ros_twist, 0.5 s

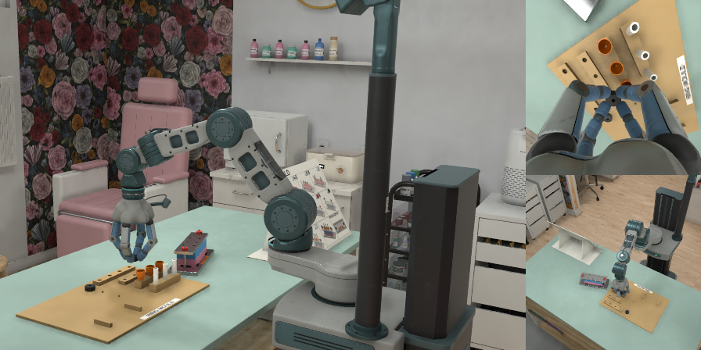R 649 70 945, 0 1 -100, -31 95 0, 21, tips 0 -19 157, 19 0 157, 0 20 157, -20 0 157. Base. Camera -502 1385 1522, 49 -85 -20, -86 -50 3

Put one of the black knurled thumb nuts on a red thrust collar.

twist: {linear: {x: -0.051, y: -0.223, z: 0.039}, angular: {x: 0.00, y: -0.01, z: 1.15}}
gripper: {position: 0.006}
thumb: {thumb_x: 0.000, thumb_y: 0.000, thumb_z: 0.000}
index: {index_x: 0.000, index_y: 0.000, index_z: 0.000}
middle: {middle_x: 0.000, middle_y: 0.000, middle_z: 0.000}
ring: {ring_x: 0.000, ring_y: 0.000, ring_z: 0.000}
cmd_vel: {linear: {x: 0.000, y: 0.000}, angular: {z: 0.000}}
